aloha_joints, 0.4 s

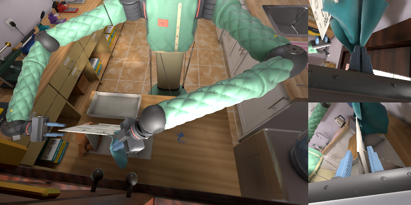R joints 78 62 -89 69 -12 86 -70, 835 -476 252, -10 98 -17, 87 0 -50, 33. L joints 96 23 -95 88 96 -37 -2, 906 -168 337, 31 -70 -64, 91 41 0, 2. Torso joints 722. Base. Camera 1025 19 868, -52 -10 -85, -11 99 -5
[1.668, 0.398, -1.657, 1.533, 1.682, -0.644, -0.040, 0.01, 1.361, 1.079, -1.548, 1.205, -0.201, 1.506, -1.226, 0.30, 0.722, 0.000, 0.000, 0.000]

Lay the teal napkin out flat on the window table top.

[1.668, 0.399, -1.657, 1.533, 1.682, -0.644, -0.039, 0.00, 1.412, 1.054, -1.575, 1.200, -0.312, 1.546, -1.193, 0.30, 0.723, 0.000, 0.000, 0.000]
